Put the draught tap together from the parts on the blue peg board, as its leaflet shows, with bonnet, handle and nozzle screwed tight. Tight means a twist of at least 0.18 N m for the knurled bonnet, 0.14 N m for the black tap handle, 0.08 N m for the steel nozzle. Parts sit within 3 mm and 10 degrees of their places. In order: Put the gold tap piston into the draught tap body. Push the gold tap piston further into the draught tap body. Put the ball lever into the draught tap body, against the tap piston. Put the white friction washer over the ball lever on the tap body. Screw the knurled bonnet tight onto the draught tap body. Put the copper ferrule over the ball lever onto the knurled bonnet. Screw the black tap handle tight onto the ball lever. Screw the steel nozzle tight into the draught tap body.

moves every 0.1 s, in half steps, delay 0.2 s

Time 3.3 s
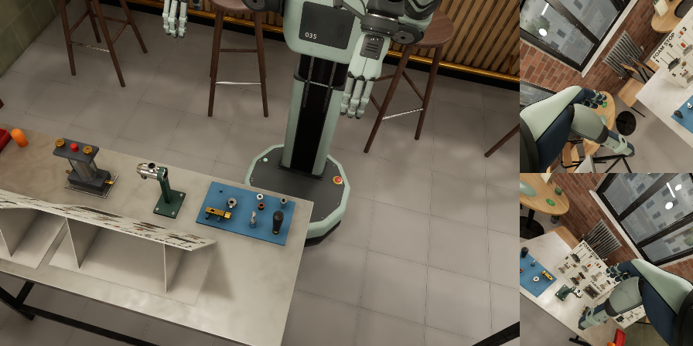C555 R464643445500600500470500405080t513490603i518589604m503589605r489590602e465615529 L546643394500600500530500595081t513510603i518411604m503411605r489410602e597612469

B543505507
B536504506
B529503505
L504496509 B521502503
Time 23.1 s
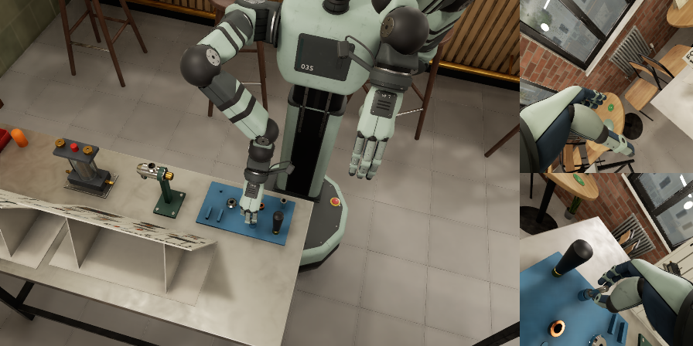C555 R503763397500600500473500404017t513525604i520554605m505555605r491534555e471662435 L546643363500600500527500596081t513510603i518411604m503411605r489410602e594612440

Rt500501501i500497500m500499501
R499500503t500505500i500495500m500496500
R497502503i500495500m500495500
R500502504t500506500i500494500m500495500
Ri500495500m500495500
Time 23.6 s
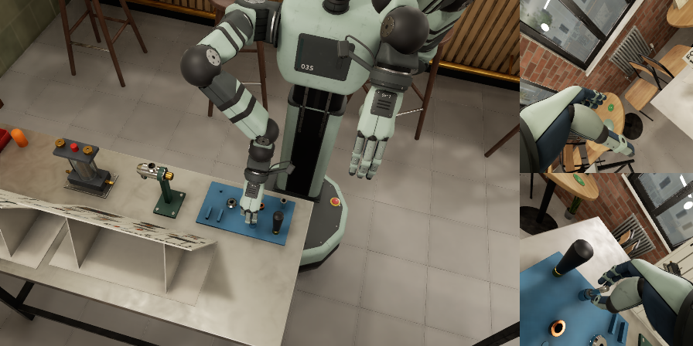C555 R503763397500600500473500404018t513524605i520554606m505555605r492534556e471662435 L546643363500600500527500596081t513510603i518411604m503411605r489410602e594612440

Rt500504500i500494500m500495500
Rt500505500i500494500m500495500
Rt500505500i500494500m500495500
Rt500502499i500498499m500499499
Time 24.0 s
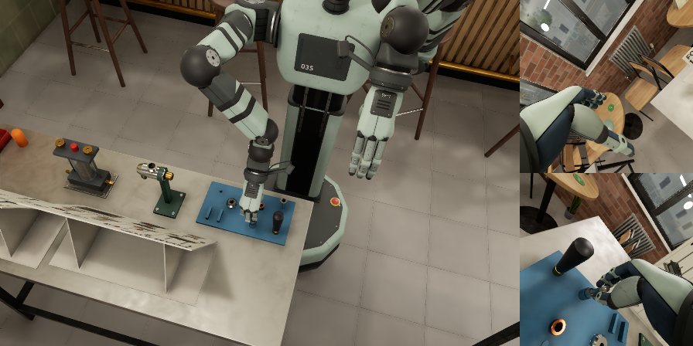C555 R503764397500600500473500404006t513529605i520547606m505548605r492534556e471662435 L546643363500600500527500596081t513510603i518411604m503411605r489410602e594612440

Rt500507497i499497498m500497498r500500499
Rt501511495i499496497m500496497r500500497
Ri499498498
Rt501508497i499499498
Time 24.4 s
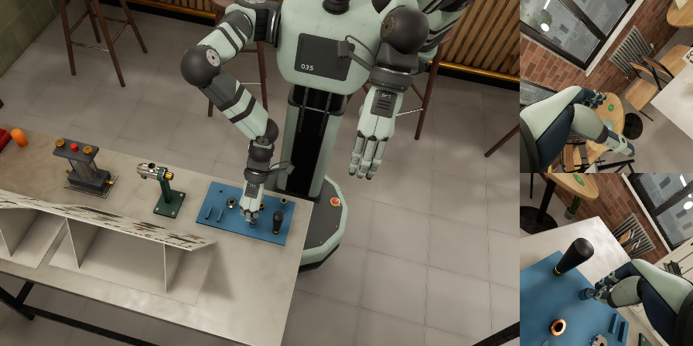C555 R503764398500600500474500404002t512530605i520543606m505547605r492534555e471662435 L546643363500600500527500596081t513510603i518411604m503411605r489410602e594612440

R501496502t501506498r500500498
R499480503i499497499r500500498
R497460503r500500498
R480442509r500500498e472460526
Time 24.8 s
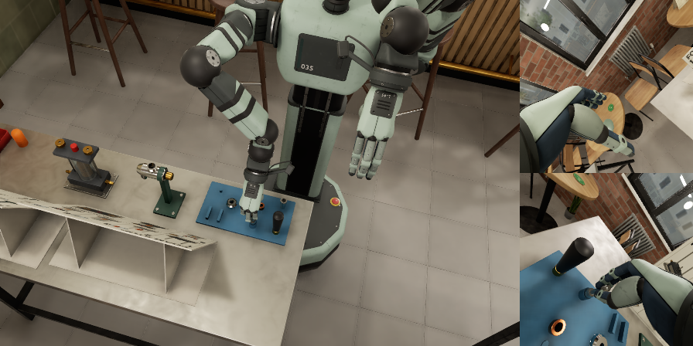C555 R503764397500600500473500404001t513532604i520545605m506548605r492534552e471662435 L546643363500600500527500596081t513510603i518411604m503411605r489410602e594612440

R457430517500502500500t500507498m499494498r500500498e449452542
R429426523t500508497i499496498m499494497r500501498e425448566
R407428526t501509497i499495498r500501498e408454589
R397432530m500494497e403466607
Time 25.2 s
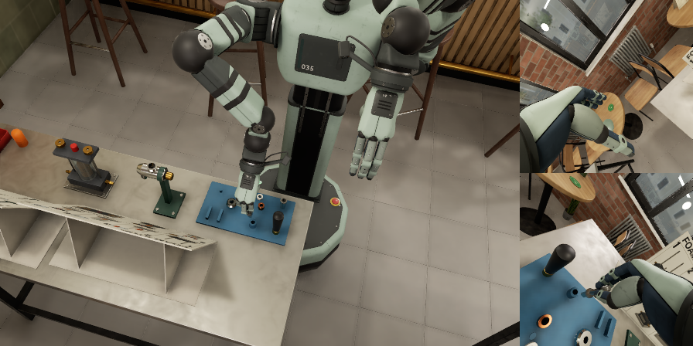C555 R499753399500600500473500404001t513532604i520544605m505547605r492534550e465654440 L546643363500600500527500596081t513510603i518411604m503411605r489410602e594612440

R396432533r500501499e410478617
R398430532t500509497e418488626
R399428530e432502627
R400428531e444516626
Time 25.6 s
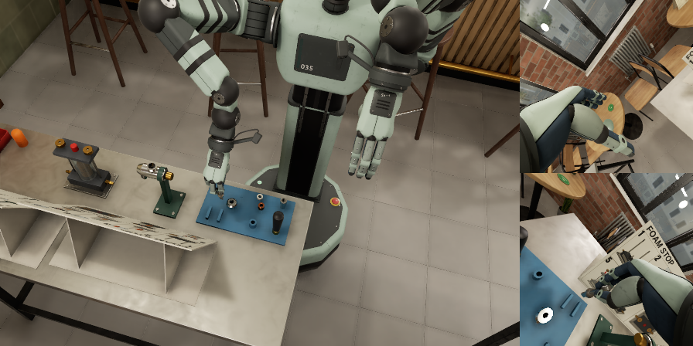C555 R477738405500600500473500404000t513532604i520544605m505547605r492535548e445645463 L546643364500600500527500596081t513510603i518411604m503411605r489410602e594612440

R398432532e456530618
R396446533
R402464531
R417482526
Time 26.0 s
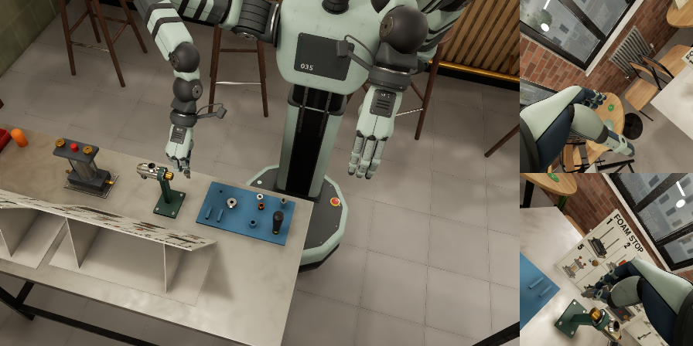C555 R455723411500600500473500404000t513533604i520544605m505547605r492535547e432648491 L546643364500600500527500596081t513510603i518411604m503411605r489410602e594612440

R435494520e488544536
R456500513e491538519
R474500510e494526511
R490498507e497512503
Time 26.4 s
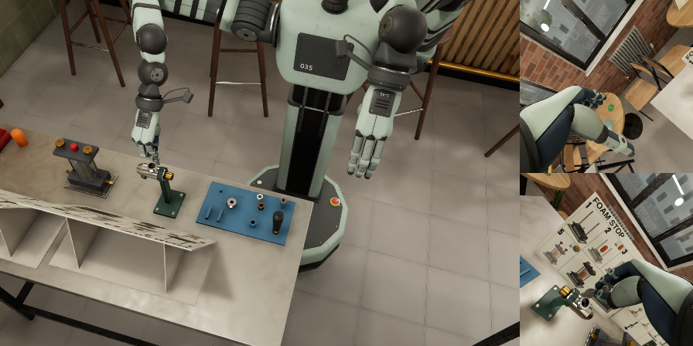C555 R436718417501600500473500404000t513533604i520544605m505547605r492535547e427659505 L546643364500600500527500596081t513510603i518411604m503411605r489410602e594612440

hold
hold
hold
hold
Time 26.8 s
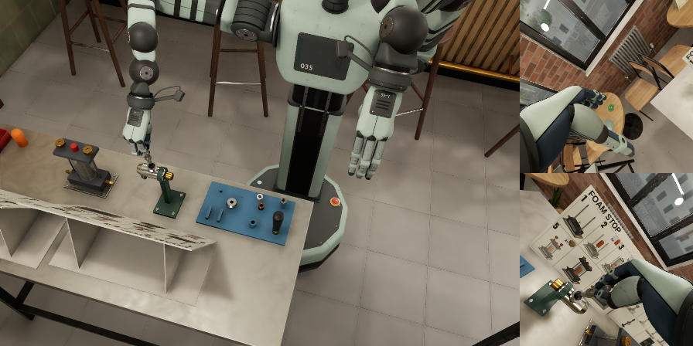C555 R432718418500600500473500404000t513533604i520544605m505547605r492535547e426663507 L546643364500600500527500596081t513510603i518411604m503411605r489410602e594612440

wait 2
R505504502498502505500
R511510504496502511500
R511512504496500511500
R508508503497498508500
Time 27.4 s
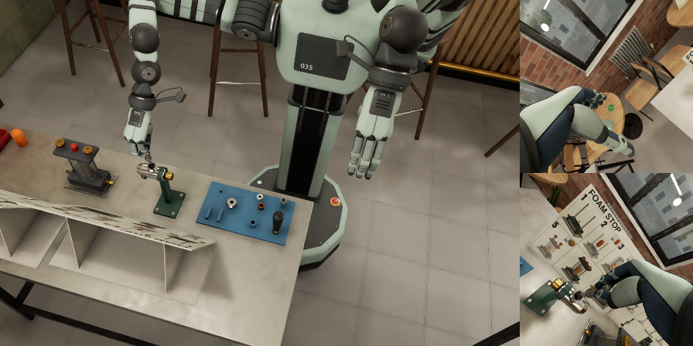C555 R433719418498600499472499404000t513533604i520544605m505547605r492535547e426663507 L546643364500600500527500596081t513510603i518411604m503411605r489410602e594612440

hold
hold
hold
hold
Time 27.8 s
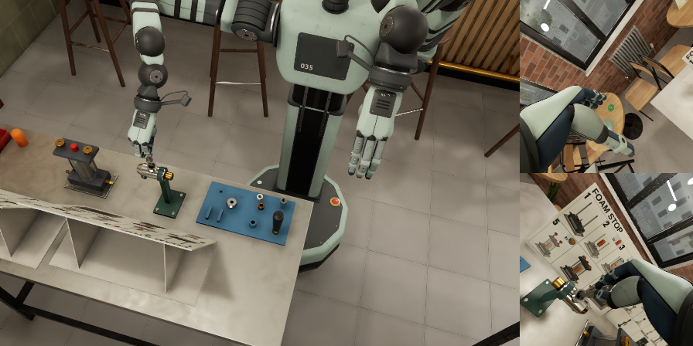C555 R433721418493600497473496404000t513533604i520544605m505547605r492535547e426664507 L546643364500600500527500596081t513510603i518411604m503411605r489410602e594612440

Rt499508497i499497499m500493497r500501499
hold
hold
hold
R503500501
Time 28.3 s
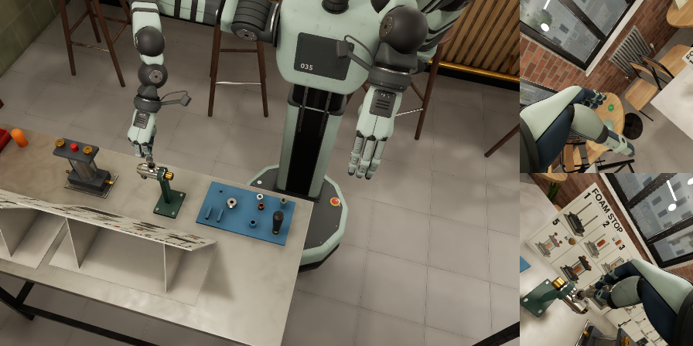C555 R433721418493600497473496404000t513533604i520544605m506547605r492536547e426664507 L546643364500600500527500596081t513510603i518411604m503411605r489410602e594612440

R503504501
R503508501
R503508501
R503508501
R502508504
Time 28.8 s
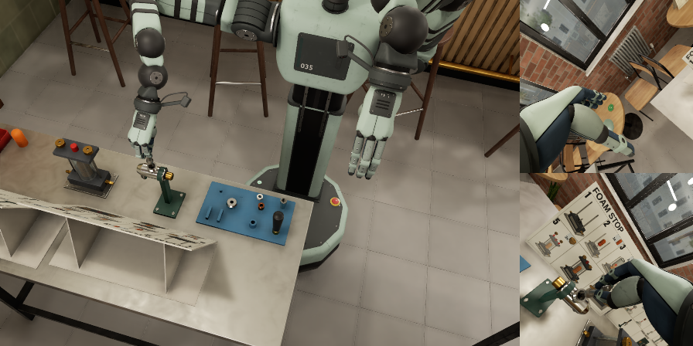C555 R433722418493600497473496404000t513532604i520544605m506547605r492536547e426665507 L546643364500600500527500596081t513510603i518411604m503411605r489410602e594612440

R502508504
R503508503
R503508503
R503508503
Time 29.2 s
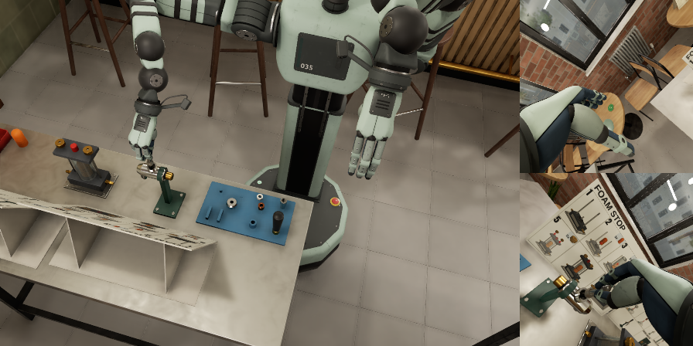C555 R433725418493600497473496404000t513532604i520544605m506547605r492536547e426665507 L546643364500600500527500596081t513510603i518411604m503411605r489410602e594612440

R503508501
R504508500
R505508502
R503508503
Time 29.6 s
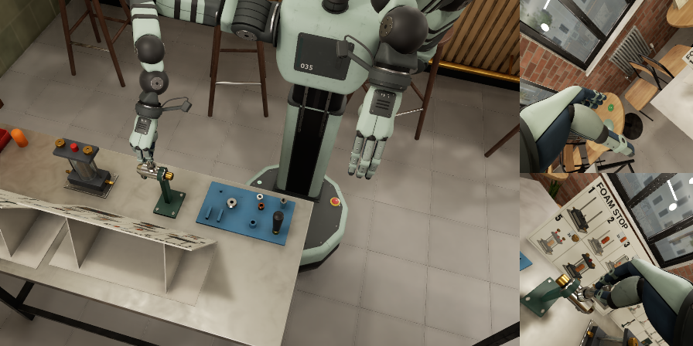C555 R433727418493600497473496404000t513532604i520544605m506547605r492536547e426666507 L546643364500600500527500596081t513510603i518411604m503411605r489410602e594612440

R503508503
R503508503
R503508503
R503510501m499492495
